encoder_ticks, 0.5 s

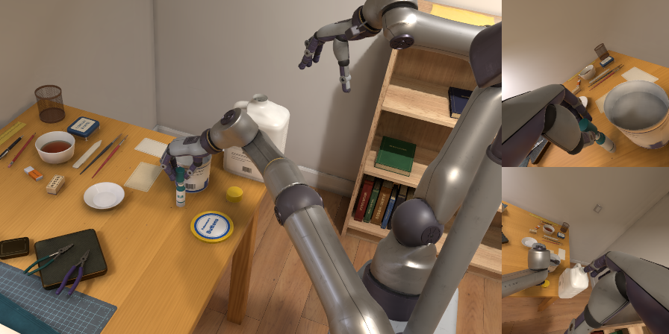R joints -34 -20 108 -49 84 60, 306 -349 463, 0 0 -100, 86 -50 0, 106, tips 16 -12 136, 28 115 137, 6 116 138, -18 116 134. L joints -49 87 35 -60 58 80, 626 -271 117, 15 1 -99, -99 -9 -15, 17, tips 17 -35 136, 24 -68 138, 6 -68 138, -13 -63 134. Camera 150 735 1054, 21 -75 -63, -94 -34 8
1662,1819,3279,1487,3007,2728,106,16,-12,136,28,115,137,6,116,138,-18,116,134,1489,3035,2443,1363,2703,2955,17,17,-35,136,24,-68,138,6,-68,138,-13,-63,134

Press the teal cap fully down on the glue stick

1662,1819,3279,1488,3007,2728,106,16,-12,136,28,115,137,6,116,138,-18,116,134,1491,3037,2448,1353,2699,2965,3,19,-45,133,23,-60,136,5,-65,137,-13,-63,134
